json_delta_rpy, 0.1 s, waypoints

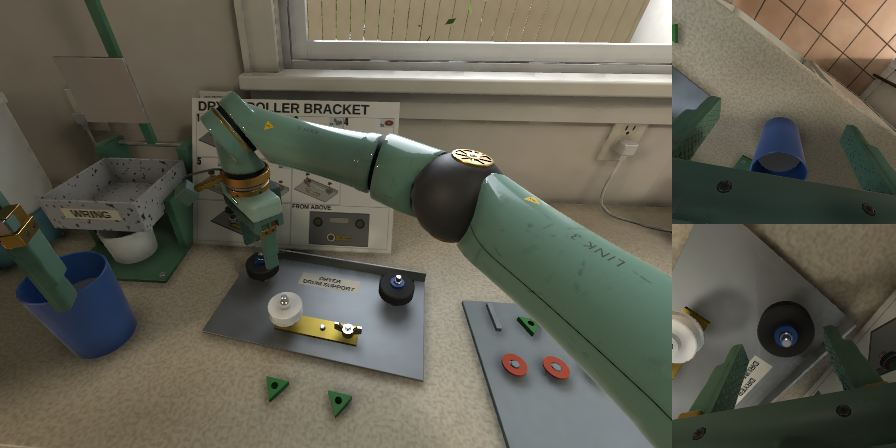R 601 -29 981, 0 0 -100, 93 36 0, 70. L 417 202 1125, 0 0 -100, 0 100 0, 110. Base. Head -18 36. Camera 173 -26 1330, 77 -25 -59, -31 -95 0

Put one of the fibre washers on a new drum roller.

{"right": {"position": {"x": -72.8, "y": -90.0, "z": 20.9}, "rotation": {"roll": 0.1, "pitch": 0.2, "yaw": -0.2}}, "left": {"position": {"x": -0.3, "y": -0.7, "z": 0.1}}, "head": {"pan": 0.0, "tilt": 0.5}}
